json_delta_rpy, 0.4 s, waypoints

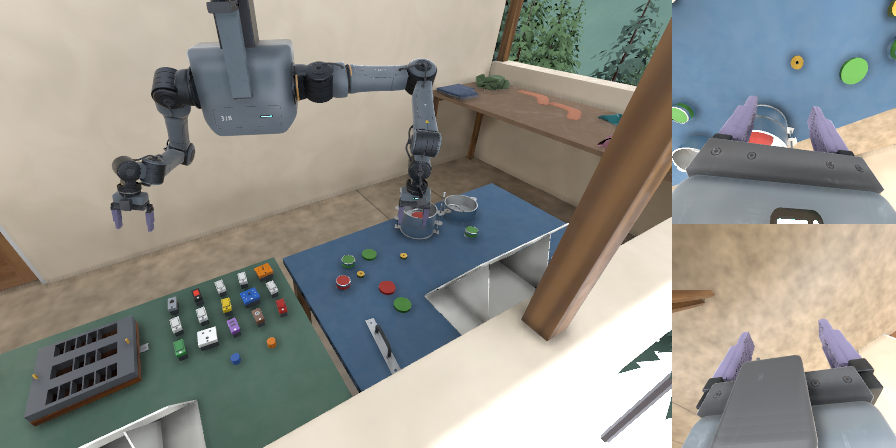R 249 -427 150, 17 -18 -97, -1 -98 18, 94. L 291 545 137, 0 0 -100, -23 -97 0, 72. Base. Camera 1213 240 835, -80 3 -60, 6 100 -3

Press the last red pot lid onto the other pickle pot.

{"right": {"position": {"x": 0.0, "y": -0.1, "z": 0.0}}, "left": {"position": {"x": 120.1, "y": -72.8, "z": -39.7}, "rotation": {"roll": -0.1, "pitch": 0.2, "yaw": 7.0}}, "base": {"forward": 0.1, "left": 0.0, "turn_left": 0.0}}
